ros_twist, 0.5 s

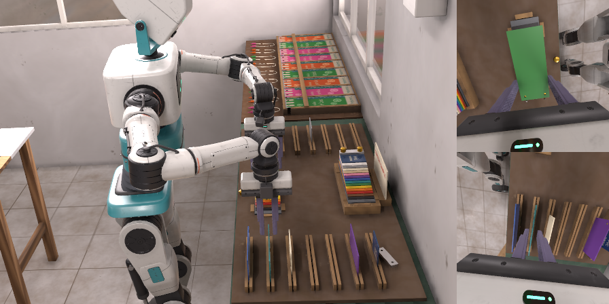R 367 -434 129, 0 0 -100, 100 -9 0, 22. L 403 -21 97, 0 0 -100, -100 9 0, 79. Base. Camera 263 -1727 1039, 1 89 -46, 100 -5 -7

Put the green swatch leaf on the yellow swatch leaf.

right_twist: {linear: {x: -0.002, y: -0.020, z: -0.078}, angular: {x: 0.00, y: 0.00, z: 0.00}}
right_gripper: {position: 0.022}
left_twist: {linear: {x: 0.005, y: 0.048, z: -0.008}, angular: {x: 0.00, y: 0.00, z: 0.00}}
left_gripper: {position: 0.069}
cmd_vel: {linear: {x: 0.000, y: 0.000}, angular: {z: 0.000}}
